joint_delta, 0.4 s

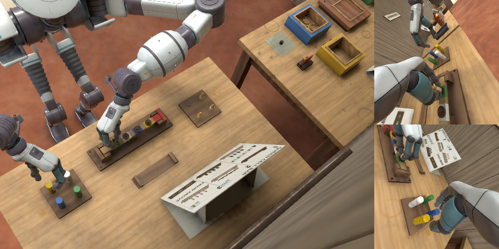R joints 131 77 -82 129 75 -62 10, 660 -293 133, 26 -18 -95, 74 66 7, 47, tips 21 24 153, 29 91 155, 6 92 154. L joints 145 45 -105 130 66 -45 27, 624 -17 87, 30 0 -95, -37 92 -12, 9, tips 21 -42 152, 30 -73 155, 6 -69 154. Torso joints 280. Base. Camera 1194 -290 1449, -31 36 -88, 56 81 14

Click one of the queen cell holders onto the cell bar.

R500500500499500500500501t500500500i500501500 L489499498501485501506491t502488497i500508497m500503499 B500500500
